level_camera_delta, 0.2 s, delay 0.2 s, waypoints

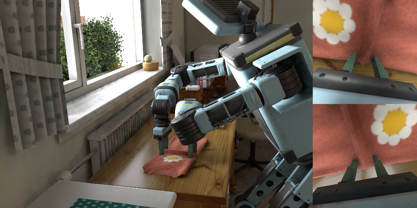R 8 569 1355, 1 100 0, -39 0 -92, 42. L 136 569 1306, -2 100 1, 40 0 91, 42. Base. Camera 586, -1 25 97, 100 5 0

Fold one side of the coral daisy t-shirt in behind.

R499502496500500499492 L498504495500500500493 B500500500
